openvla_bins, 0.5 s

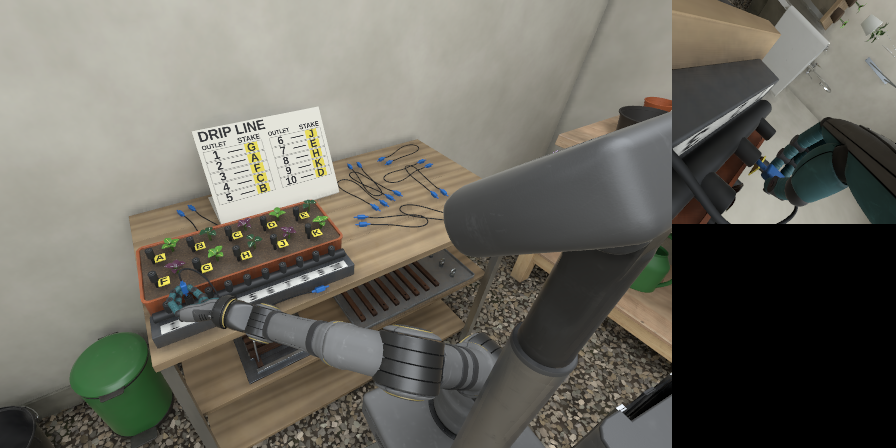R -331 147 778, -55 -50 67, -83 35 -43, 8, tips 12 29 105, 17 49 105, 3 49 105. Base. Camera 1544, 0 -78 -63

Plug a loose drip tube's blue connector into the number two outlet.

128 130 129 128 128 128 0 128 128 128 128 128 128 128 128 128 128 128 128
